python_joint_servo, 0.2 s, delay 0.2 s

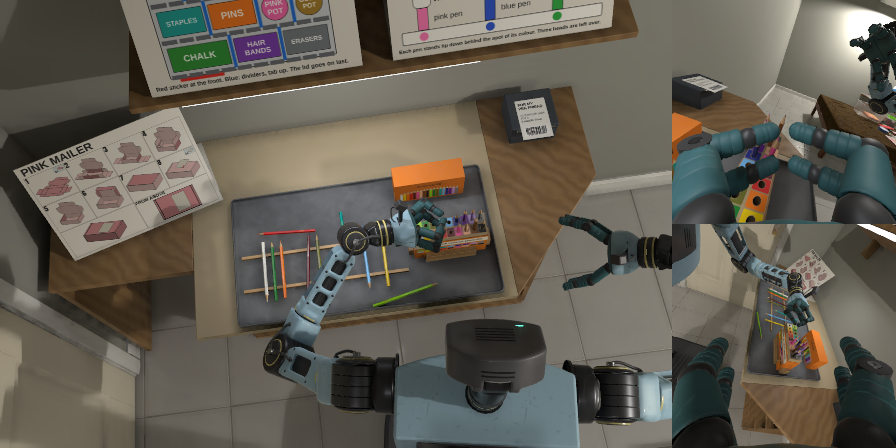R joints 10 61 21 129 -54 80 -156, 356 -181 318, 15 88 -44, 87 10 49, 112, tips 19 -66 131, 19 66 131, -19 66 131, -19 -66 131. L joints 16 40 -19 115 -73 50 -127, 471 58 192, 26 -96 -13, -90 -29 32, 7, tips 19 12 110, 19 -11 109, -19 -12 109, -19 12 109. Torso joints 605. Base. Camera -169 115 1729, 38 12 -92, 6 -99 -10
right.servo_j([0.167, 1.072, 0.372, 2.259, -0.945, 1.399, -2.726])
right.gripper.move(0.112)
right.move_thumb(0.019, -0.066, 0.131)
right.move_index(0.019, 0.066, 0.131)
right.move_middle(-0.019, 0.066, 0.131)
right.move_ring(-0.019, -0.066, 0.131)
left.servo_j([0.276, 0.706, -0.339, 1.999, -1.272, 0.878, -2.210])
left.gripper.move(0.007)
left.move_thumb(0.019, 0.012, 0.110)
left.move_index(0.019, -0.011, 0.109)
left.move_middle(-0.019, -0.012, 0.109)
left.move_ring(-0.019, 0.012, 0.109)
torso.move(0.605)
base.move(0.000, 0.000, 0.000)

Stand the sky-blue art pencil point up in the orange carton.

right.servo_j([0.167, 1.073, 0.371, 2.259, -0.945, 1.399, -2.725])
left.servo_j([0.430, 0.922, -0.399, 1.987, -1.193, 1.043, -1.416])
left.move_thumb(0.019, 0.012, 0.109)
left.move_index(0.019, -0.011, 0.108)
